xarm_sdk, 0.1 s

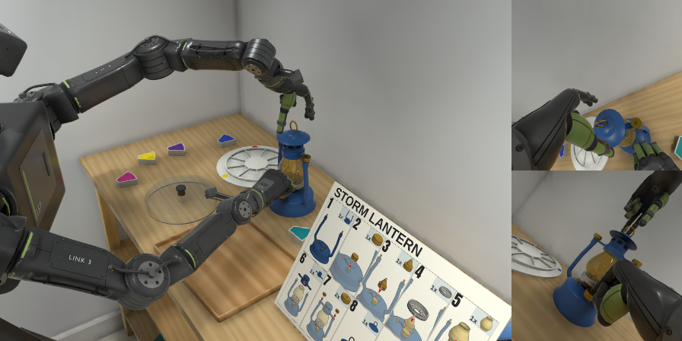R 620 215 68, 46 52 -72, 48 53 70, 0, tips 21 44 81, 17 48 125, 6 44 74, -10 40 66, -22 38 60. L 656 254 252, 0 0 -100, -78 -63 0, 92, tips 15 4 125, 23 -102 125, 6 -103 125, -10 -41 65, -21 -39 59. Base. Camera 482 -962 870, 5 85 -53, 100 -7 -2
right.set_servo_cartesian([620.3, 214.8, 68.3, 135.7, -0.2, 138.3])
right.set_gripper_position(0)
right.move_thumb(21.1, 43.7, 80.6)
right.move_index(17.1, 48.0, 124.6)
right.move_middle(5.7, 43.9, 74.2)
right.move_ring(-10.1, 40.3, 66.2)
right.move_little(-22.1, 38.5, 59.8)
left.set_servo_cartesian([656.1, 254.0, 251.9, -179.7, 0.1, -51.0])
left.set_gripper_position(817)
left.move_thumb(15.2, 4.3, 125.2)
left.move_index(23.4, -102.4, 125.1)
left.move_middle(6.2, -103.4, 125.4)
left.move_ring(-9.7, -40.5, 65.3)
left.move_little(-21.2, -39.2, 59.0)
base.move(0.0, 0.0, 0.0)

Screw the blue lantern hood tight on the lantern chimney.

right.set_servo_cartesian([621.1, 212.2, 50.5, 137.2, 0.0, 137.8])
right.move_thumb(21.1, 43.9, 80.6)
right.move_index(20.1, 32.9, 117.5)
right.move_ring(-10.3, 39.5, 66.5)
right.move_little(-21.8, 39.1, 60.3)
left.set_servo_cartesian([657.9, 253.9, 229.5, -179.8, 0.1, -51.0])
left.set_gripper_position(840)
left.move_thumb(15.0, 7.9, 124.6)
left.move_index(23.6, -101.4, 125.9)
left.move_middle(6.2, -101.5, 125.4)
left.move_ring(-9.8, -40.1, 65.6)
left.move_little(-21.1, -38.9, 60.3)
